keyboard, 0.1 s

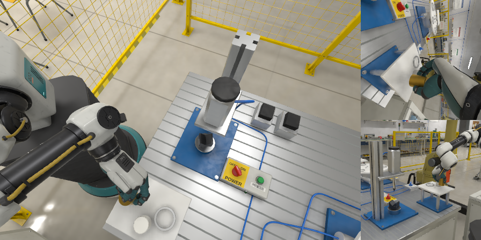R -137 522 26, -19 79 -58, 94 -1 -33, 31, tips 17 22 124, 23 68 125, 5 69 125, -10 41 57, -21 41 52. Camera 716, 0 90 43, 100 0 0

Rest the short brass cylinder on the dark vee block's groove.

> d20 r3 w12 i5 q1 l4 x15
